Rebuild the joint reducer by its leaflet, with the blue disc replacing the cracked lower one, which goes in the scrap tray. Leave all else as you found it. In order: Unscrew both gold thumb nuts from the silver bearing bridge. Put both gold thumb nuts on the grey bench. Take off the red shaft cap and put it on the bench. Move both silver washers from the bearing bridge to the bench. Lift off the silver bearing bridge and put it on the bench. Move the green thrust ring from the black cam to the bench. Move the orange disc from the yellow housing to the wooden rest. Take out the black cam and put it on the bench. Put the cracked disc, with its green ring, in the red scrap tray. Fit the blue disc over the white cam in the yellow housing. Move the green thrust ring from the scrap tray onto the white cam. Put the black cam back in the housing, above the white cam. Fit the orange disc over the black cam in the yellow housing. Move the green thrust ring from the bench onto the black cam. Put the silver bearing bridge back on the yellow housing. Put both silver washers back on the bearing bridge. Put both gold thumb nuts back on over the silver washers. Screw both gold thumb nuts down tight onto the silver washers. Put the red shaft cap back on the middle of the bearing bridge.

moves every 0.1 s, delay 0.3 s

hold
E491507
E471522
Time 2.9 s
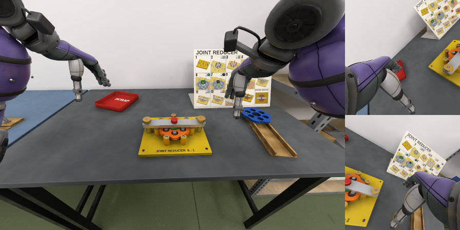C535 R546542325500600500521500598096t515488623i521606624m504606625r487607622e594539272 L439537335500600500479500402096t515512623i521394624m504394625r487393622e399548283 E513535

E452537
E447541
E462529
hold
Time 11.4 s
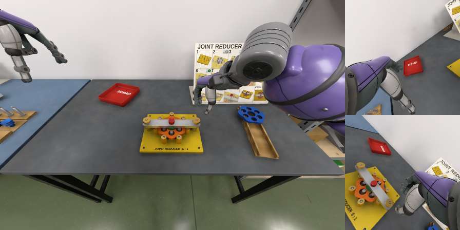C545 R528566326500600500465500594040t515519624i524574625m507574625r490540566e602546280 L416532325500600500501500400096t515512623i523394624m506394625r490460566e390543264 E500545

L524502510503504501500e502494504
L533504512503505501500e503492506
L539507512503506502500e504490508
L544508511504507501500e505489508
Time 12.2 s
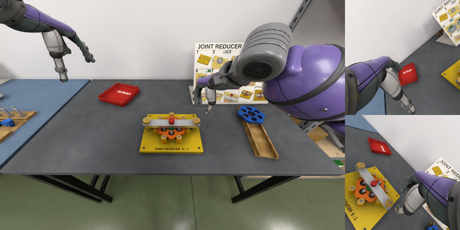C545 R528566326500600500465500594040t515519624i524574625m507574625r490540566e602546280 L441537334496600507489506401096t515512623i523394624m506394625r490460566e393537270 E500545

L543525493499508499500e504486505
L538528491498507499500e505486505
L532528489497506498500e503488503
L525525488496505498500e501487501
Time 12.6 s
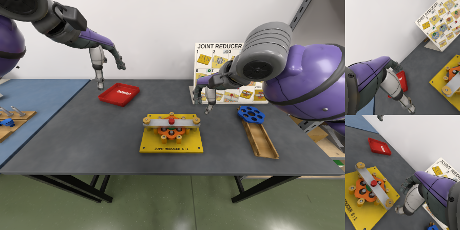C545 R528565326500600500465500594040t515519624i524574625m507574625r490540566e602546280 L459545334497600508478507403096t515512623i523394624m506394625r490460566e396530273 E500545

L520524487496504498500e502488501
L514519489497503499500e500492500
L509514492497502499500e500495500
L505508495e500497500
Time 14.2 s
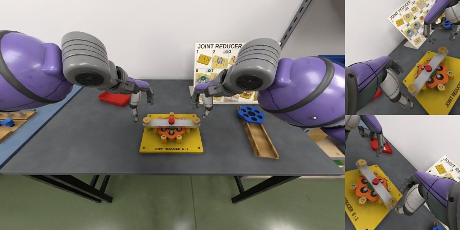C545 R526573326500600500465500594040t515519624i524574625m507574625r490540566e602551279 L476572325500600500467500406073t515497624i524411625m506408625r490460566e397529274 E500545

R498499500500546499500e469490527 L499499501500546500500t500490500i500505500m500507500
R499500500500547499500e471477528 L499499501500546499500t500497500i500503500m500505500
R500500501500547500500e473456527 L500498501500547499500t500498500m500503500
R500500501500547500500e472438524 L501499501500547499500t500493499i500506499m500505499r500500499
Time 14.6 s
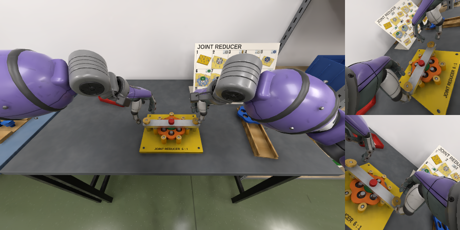C545 R525576326499600499501501600040t515519624i524574625m507574625r490540566e593551285 L476577325499600500434499425047t515484624i524424626m506421625r490460566e394530271 E500545

R501498501500548499500e466436520 L501500501500548500500t500499500i500501500m500502500r500499500
R501498501500550499500e464446514 L500500501500550500500t500491499i499504499m500505499r500500499
R501499500499554499500e462457510 L500500500500554500500t500502500i500497500m500499500r500500501
R501499500499554500500 L501499500500554500500i500498500
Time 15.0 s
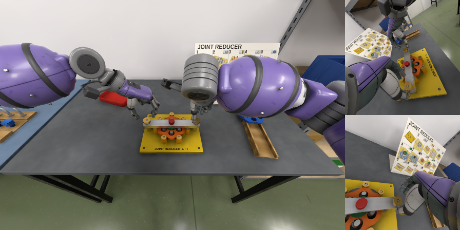C545 R525577326499600500565501576040t515519624i524574625m507574625r490540566e581529295 L476576325500600500401500484037t515479624i524428625m506426625r490460566e399533276 E500545

R500499500500549500500 L501500500500549500500
R500499500500529500500e480474499 L501500500500529501500
L500500500500511501500
R499499500500501500500
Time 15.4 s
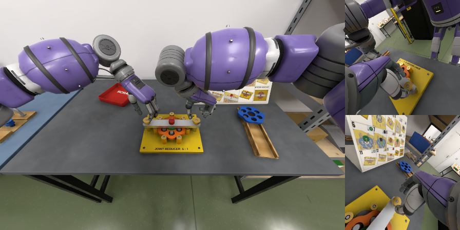C545 R525576326500600500600500508040t515519624i524574625m507574625r490540566e567517298 L476576325501600500419501558038t515479624i524426625m506426625r490460566e414535288 E500545

L500500500500500501500
hold
hold
hold
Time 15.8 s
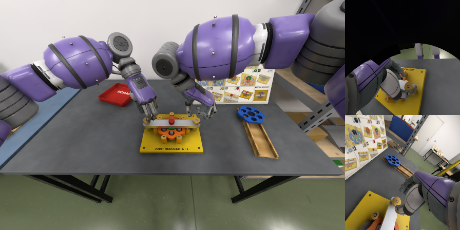C545 R525576326500600500600500490040t515519624i524574625m507574625r490540566e564511298 L476576325501600500430501572039t515480624i524426625m506426625r490460567e417535290 E500545

R502502500 L499503502
R503505501e501497499 L499508503
R502509501e499496499 L500511502
R500510500e496497500 L500511501
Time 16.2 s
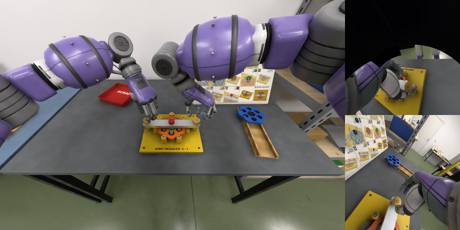C545 R525576326500600500600500491040t515519624i524574625m507574625r490540566e564512298 L476576325500600500430500572039t515480624i524426625m506426625r490460567e417535290 E500545

R499510500e495500501 L500511500
R499510500e496498500 L500510499
R500509500e495497500 L500509499
R500507500e497498500 L500507500
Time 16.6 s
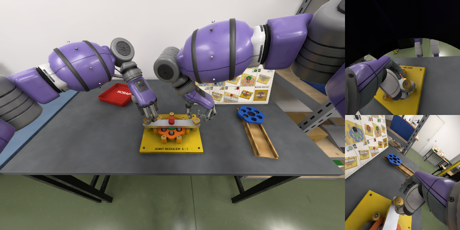C545 R526580326500600500600500491040t515519624i524574625m507574625r490540566e563511298 L476580326500600500430500572039t515480624i524426625m506426625r490460567e417537290 E500545

Re497498500 L500504500
hold
hold
hold
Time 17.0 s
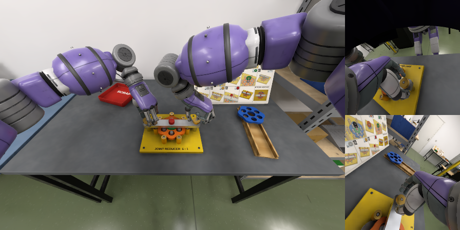C545 R526584326500600500600500491040t515519624i524574625m507574625r490540566e561510298 L476584326500600500430500572039t515480624i524426625m506426625r490460567e417538290 E500545

Rt500503500i500498500m500498500 Lt500498500i500502500m500502500
R501501499t500508500i500492500m500492500e499496499 L501500500t500492500i500508500m500507500
Rt500503500i500497500m500497500e498495499 Lt500489500i500511500m500511500
Rt501515497i499493499m500493498r500500498 Lt501487498i499506499m500505499r500500498
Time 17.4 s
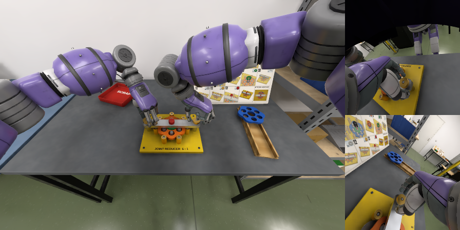C545 R526583326500600500600500491039t515520624i524574625m507574625r490540566e561509297 L476584326500600500430500572039t515480624i524426625m506426625r490460567e417538290 E500545

Rt503533488i498486495m499487494r500500497 L500500500t503469488i498515495m500514494r500500497
R500500500500497500500t506549474i497476491m499478489r500500497 L500500500500496500500t507453473i497524490m499520489
R502500500500478499500t507550470i498478490m499479489r500500497e506488495 L500499499500477500500t508451469i497528488m499522488r500500497
R503499500500456500500t507550469i497476490m499476489r500500497 L500499499501456500500t507455475i496527489m500521490r500500497
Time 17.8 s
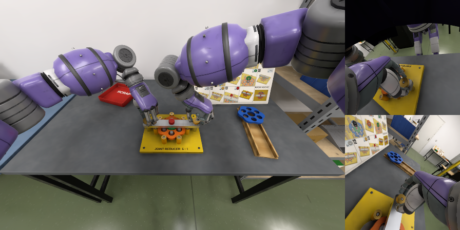C545 R526584326500600500600500491027t516525624i523567625m506567624r490540565e561508297 L476584326500600500430500572024t515472624i523432625m506434624r490460566e417538290 E500545

R503499500501445500500i497476490r500500497 L500499498500445500500t507461479i493525490m502514494r500500497e458498470
R504499499500445500500t504547470i498479491m499478490r500500497 L503498497500445499500t509465481i490520493m501512496r500500497
R504498496500447499500t498538476i502482493m503483492r500501497 L502498495500448500500t512475487i493520493m499508497r500500497
R501498494500451500500t493521488i502485495m502487495 L501498495501451499500t512482493i494516495m499503499e475487477
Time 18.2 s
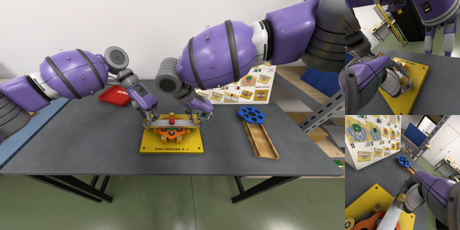C545 R525584327500600500594500533008t522537621i520559622m504561622r490540561e567503294 L476584327499600501406499535006t511461620i530436624m506444620r490460562e406538281 E500545

R496497495500453501500t488469515i505507504m501514507r500499506 L498499495500454499500t511493499i496512497m500504500r500499497e484487484
R495497496500453500500t489469514m500517507r500499508e543509481 L497500494499455499500t510503504i499506499m500503500e490494488
R496499496500453500500m501520508r500499506e547520480 L497501494500454500500t510509506i499504500m500503500e496501495
R499503495499453500500t488472510m501507502r500500503 L499502493500453500500t510512506i499503499m500502499r500499499
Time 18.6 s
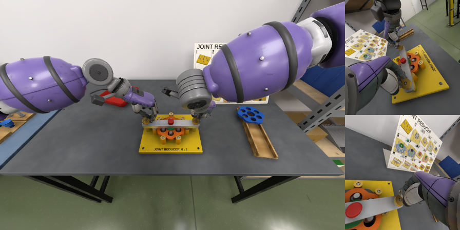C545 R526584326500600500547500588000t530561611i523558623m505550619r490541558e582501288 L476583327499600501408499461000t506447615i523442623m506443622r490460558e395534272 E500545

R501504494499451500500t486469510m500498499 L500502493500452500500t509515507i499502499m500502499r500498499
R502504494499455500500t486464510m500494498e525505480 L502502493500456499500t509516507m500501499r500499501
R503505494499461500500t486459510e517501485 L503502493500461500500i500501500r500500502
R505506494499463500500t487454510e509498490 L504502494500464500500i500502500r500501504
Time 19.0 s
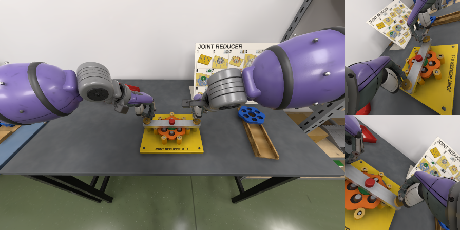C545 R525582327501600500479500598000t522554615i524563625m506569627r490540566e600507279 L476583327499600500453500412000t506447616i523440625m506440625r490458556e397535273 E500545

R506508495499467500500t490456508e507505495 L506502494499467500500t509516507r500501504
R505510498499469500500t494463504e510521499 L507502495499469500500t509517508i500502500m500502500
R506512500499469499500t498470502e510535503 L508502496499470500500i500501500r500501503
R507512499499468500500t499476501e507541506 L508503497499468500500e531497520
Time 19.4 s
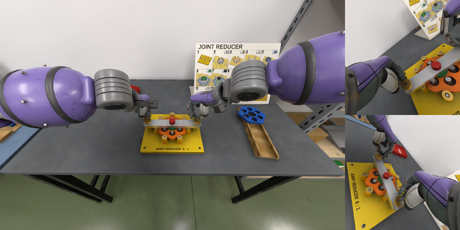C545 R525581327500600501429499570014t511534623i524563625m506563626r490540566e604506275 L475583327500600501509501400000t506447616i524440625m506439625r490458559e406536282 E500545

R504503500499462501500t505509500e501544509 L509503497499462500500i500501499r500501502e536484522
R503501499499454501500t506523499i499497499e490540515 L508503497500456500500t510520508i500498500m500499499e540474522
R503501499499449501500t506523498i499495499 L508503498500451500500t511517508i500501500m500502499r500500501e544470519
R503501500500445500500m501497499 L508503499500446500500t511521508i500498500m500499499e544468515
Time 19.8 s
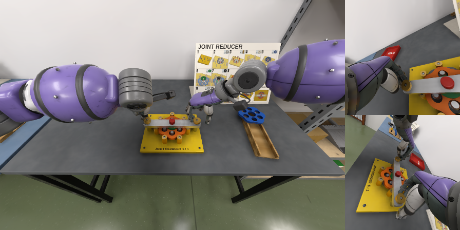C545 R526583326501600500405501530045t508505626i524566626m506564626r490540566e606522278 L474583327500600500555500417000t505447616i524440625m506439626r490459562e417533290 E500545

R503501500500444500500t502506499i499494499 L508503501500445500500t509525509i500498500m500499500r500500503e544468511
R502501501499445500500t501505500 L508502503500446500500t511530510i500497500
R502501501499460500500i499493499m500495498 L508502504501459500500t513535511
R502501502499484500500t502506500m500494498e487501506 L508502506501482499500t517538510e518481501
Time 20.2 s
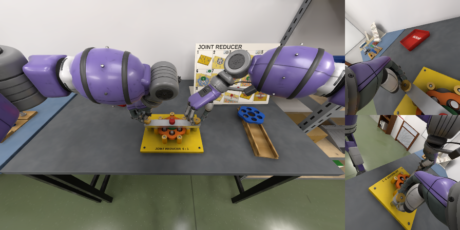C545 R526583326500600501410501456024t514527625i524566626m506566626r490540566e594530289 L474583325499600500597501475000t505446615i524440625m506438625r490460563e433520296 E500545

Rt501508499m500494498 Lt520542510
Ri499494498m500494498 Lt523544509
R502502502500500499500t502509498m500493498 Lt528534504
Rt503507498i499496498m500493497 Lt507506500i500499500m500498499
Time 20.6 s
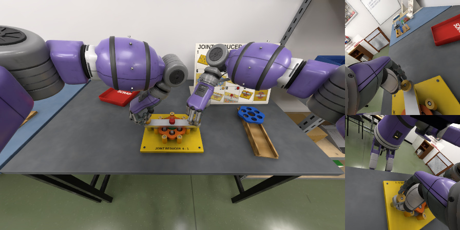C545 R526583326499600500439499421023t514526626i524564626m507565626r490540566e585531294 L475582325499600500598501521003t502455618i524437625m506437626r490460566e440514297 E500545

Rt503501498i499501498m500499497 Lt493492499i500492500m500493499
Rt503495498i499507498m500505497 Lt488489499i499487499m500489498e503493499
Rt503494498i499508498m499506497 Lt491492499i499491499m500491499
Rt501493499i500508499m499505498 L500499500i500497500m500497500
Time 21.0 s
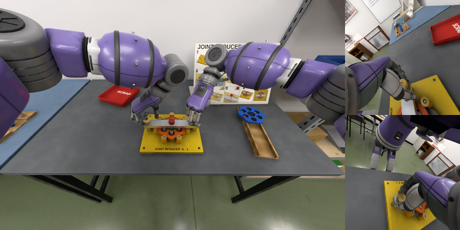C545 R526583326500600500440500420023t514528625i524565626m507566626r490540566e585531294 L476584326500600500598500522042t527491625i524435626m506433626r490460566e440515297 E500545

Rt499495501i500505501m499504500
Rt498497501i501502502m500502502
hold
R500500501500504500500 L500500500500504500500
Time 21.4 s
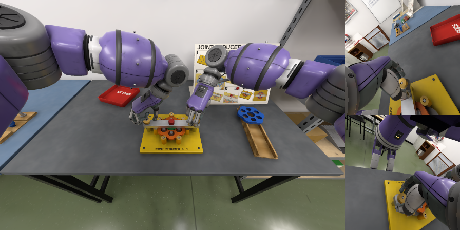C545 R526584326500600500439500420037t517521623i523574624m506573623r490540566e585531294 L476584326500600500598500522042t516481624i523425625m506424625r490460566e441514297 E500545

R500500501500523500500 L500500500500523500500e500481495
R500500500500544500500 L500500500500544500500e493473491
R501499499500554500500e543494471 L500499499500554500500
R501499499501556501500 L500499499500555500500
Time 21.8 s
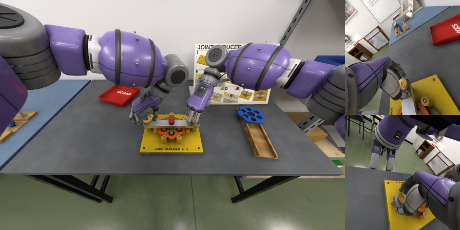C545 R526584326500600500434500424040t515519624i524575626m506574625r490540566e588531292 L476584326500600500599500516041t515481624i524426625m506425625r490460566e441511296 E500545

R499500500501551501500 L500500500500550500500
R499500500500548501500e524483477 L500501500500547500500
R500499500500545501500e515475483 L500500500500544500500
R500499499500540501500 L500500500500540500500
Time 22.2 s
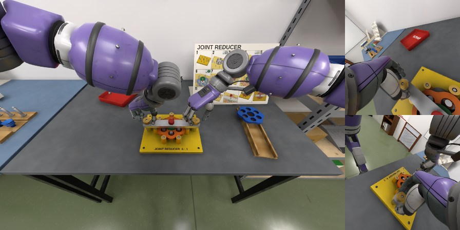C545 R526584326501600500400501491040t515519624i524575626m506574625r490540566e604529281 L476584326500600500582500442041t515481624i524426625m506425625r490460566e430504291 E500545

R499499499500538501500 L500499500500538499500
R499502498500539500500e502499498 L500501500499538499500e461516482
R500500500500541500500 L500500500500540500500
R500499501501542500500 L499501500500541500500
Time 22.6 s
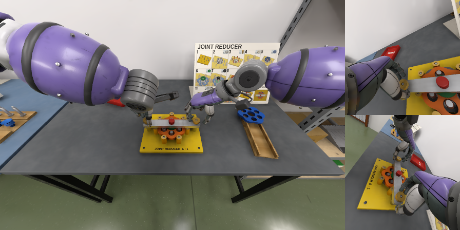C545 R526584326501600500415501552040t515519624i524575626m506574625r490540566e608520275 L476584326499600500531501405041t515481624i524426625m506425625r490460566e416504284 E500545

R500499501501543500500 L499501500499542499500
R499500501501541500500 L499501500499540499500e484499484
R500500501500540500500e475497523 L499500501500539499500
R500500500500537500500 L499499502500535499500e494501494
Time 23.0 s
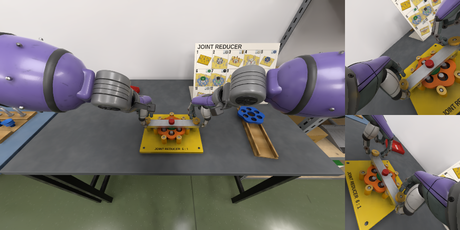C545 R526584326500600500459500591040t515519624i524575626m506574625r490540566e605521279 L476584326499600500472500404041t515481624i524426625m506425625r490460566e402509276 E500545

R500500500500534500500 L499499502500532500500e491518498
R499501500499533499500 L500500501500532500500e490531501
R500501500499535499500 L500501501499535500500e494537505
R500501500499539499500e466502519 L499501501499539500500e502542510
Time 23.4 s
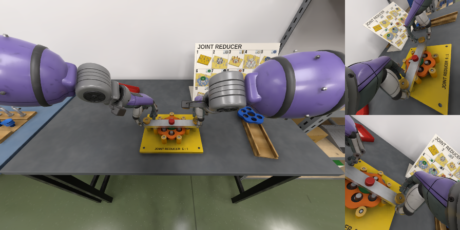C545 R526583326499600501514499599040t515519624i524575626m506574625r490540566e595520287 L476583326499600500425500433041t515481624i524426625m506425625r490460566e399510272 E500545

R500501500499543499500e461492518 L500501500500544500500
R499500500499548499500e456476514 L500501500500549499500e510513510
R500500500499553499500e452467509 L501500500500553500500e532513528
R500500500500556499500e453469505 L501500501500556501500
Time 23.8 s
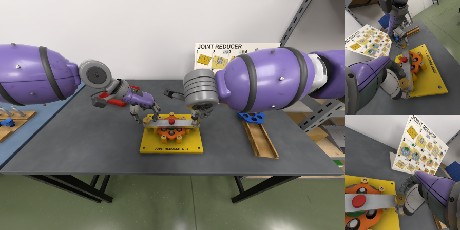C545 R526583326499600500564500577040t515519624i524575626m506574625r490540566e581519294 L476583326499600500402499481041t515481624i524426625m506425625r490460566e399525276 E500545

R500499500500552500500e461478502 L501501500499552501500
R500499500500534500500 L501500500500534500500
L500500500500513501500
hold
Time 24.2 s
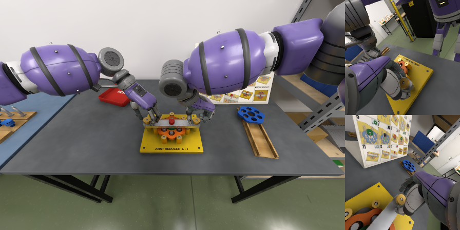C545 R526583326500600500600500501040t515519624i524575626m506574625r490540566e562507297 L476583326500600500422500563041t515481624i524426625m506425625r490460566e414530288 E500545

hold
hold
hold
hold
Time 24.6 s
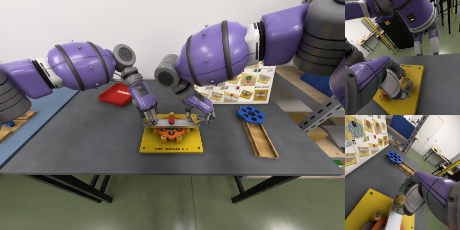C545 R526583326500600500600500490040t515519624i524575626m506574625r490540566e560507297 L476583326500600500430500572041t515481624i524426625m506425625r490460566e417530290 E500545

R499500499t500503501i500497500m500498501 L500500499t500497500i500503500m500502500
R498501499t500508501i500491500m500492501 L500500498t500491500i500509500m500508500
Rt500506500i500494500m500494500 Lt500489500i500511500m500511500
R499500500t501516496i499492498m500492497r500501498 Lt500493498i500503499m500503499
Rt504535486i498483494m500484493r500500497 Lt502476492i498510497m500509496r500500498
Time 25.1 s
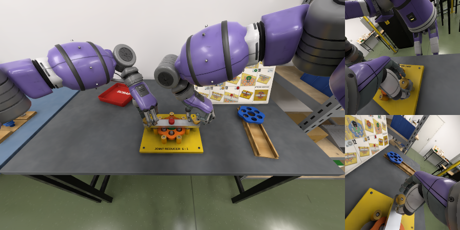C545 R525584326500600500600500491031t515524625i524569626m506570626r490540566e560507297 L476583325500600500430500571030t515476625i524431626m506430625r490460566e416530290 E500545

R500500500500497500500t507550472i497475489m499477488r500500497e499496499 L501500500500496499500t505458479i497519492m499517491r500500497
R501499500500477500500t508551468i496474489m499476488r500500497e506490496 L501500499500477499500t507449469i496527488m499524488
R502499500500456500500t508551468i495473489m499476488r500500497 L501500499501456500500t507451470r500500497
R502499500500446500500t507550468i497472488r500500497e526485490 L501500499500446500500t506452471i499528488m499523489r500500497e460493472
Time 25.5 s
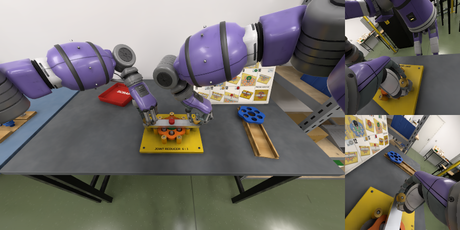C545 R525584326500600500600500492020t516529623i525564624m506565624r490540564e560507297 L476584325500600500428500570022t516471623i523434625m506434624r490460564e416530289 E500545

R502499500500444500500t502549470m503480490r500500497 L501500501500444499500t503457477i503524491m498519492
R502499501501450500500t499545474i497473489m503483492r500501497e533491487 L501500501500450499500r500500497
R501499501500456500500t497539480i499478492m503486494r500501497e538502488 L501500501500456500500t503454474i502525490m498520491e483479481
R501500501500459501500t495533485i500482494m503489495 L501500501500460500500t503457477i497521492m499519491r500499497
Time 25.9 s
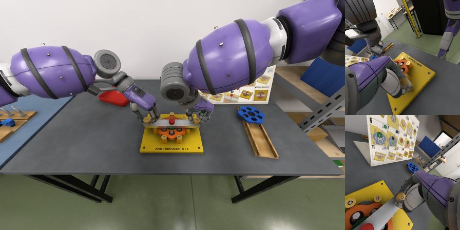C545 R525584326500600500580500560018t521531623i522566625m502561623r490540560e569502294 L476584325499600500400499505021t517471624i519435624m507435623r490460561e401527279 E500545

R501500501500462501500t495528488i499485495m502490495r500501498 L502500500500462499500t505462482i495516494m500515493
R501500501500464500500t497524491i498488496m501491496 L501500500500464499500t508468486i494512496m499513495r500499498e501480496
R501500501500464500500t499520493i498490497m500492497r500501499e538515483 L501500501500464500500t510472490i497510497m499511496r500499498
R502500501500461501500t501520494m499490497r500501499 L501500501500462501500t510475491i497510497
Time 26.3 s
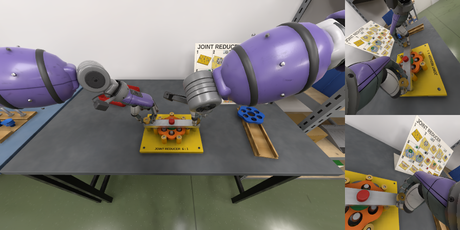C545 R525584326500600500531500595020t514530624i525565625m506565624r490541557e584503288 L476584325499600500416499446019t509470623i525437624m507435624r490459558e396520272 E500545

R502500501500458501500t503524492i497489497m499488496 L501500502500459500500t509476491m500511496r499499499
R502500501501460500500t505532487i497485495m499485494e524502480 L501500502501460500500t508476491m500510496
R502501501500462500500t505534485i497484494m500484493 L501500501501462501500t507472489i498513495m500511495
R501501501499464501500 L501500501500464501500t507466486i497516494m500514494r500499500e525496521
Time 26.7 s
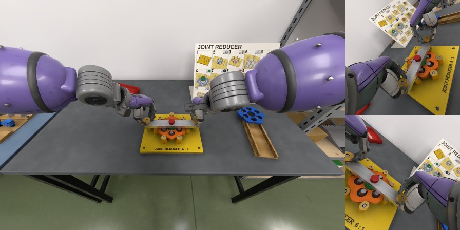C545 R525584326500600499475501597021t513529624i525564625m506565624r490543556e599508281 L476584325500600499457500410021t513471624i524435625m506435624r490458556e398516274 E500545

R501500501500465501500 L501500501500465501500t507463483i497519493m500516493
R501500501501467501500e507510497 L501500501500466501500t508462482
R501500502500469501500e509527501 L501500501500467501500
R501500502500468500500t504532487i497485495m500486495e508537504 L501500501500468501500
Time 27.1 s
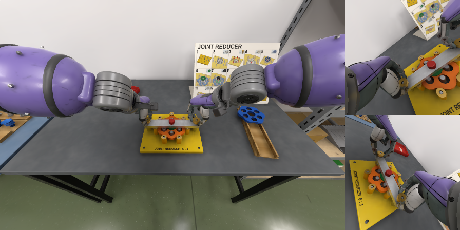C545 R525584326501600500425500566020t513529624i525564625m506565624r490543555e603506276 L476584325501600500515500401020t513470623i525435625m506435624r489457556e407515282 E500545

R500500501500463500500t504530488i497486495 L501501502499463501500t508464483
R500500501500457501500t504529488m499487495e495543513 L500501502499457500500t508465484i496518494e536504519
R500501501500451501500t504527490i497487496m499488495 L500501501499451501500t508467485i496516494m499514494e542491516
R501501501499447501500t503526490i497488496 L500501501499447501500t508468486e546481512
